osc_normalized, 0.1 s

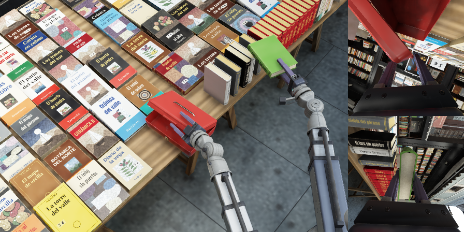R 574 -638 236, 91 -41 0, 0 -1 100, 31. L 746 -220 155, 90 -26 -34, 9 90 -43, 47. Camera 69 518 1679, 38 -40 -83, -75 -66 -3

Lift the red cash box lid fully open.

[0.000, 0.000, 0.000, 0.000, 0.000, 0.000, 1.00, 0.003, -0.009, 0.012, 0.023, -0.023, 0.015, -0.17]
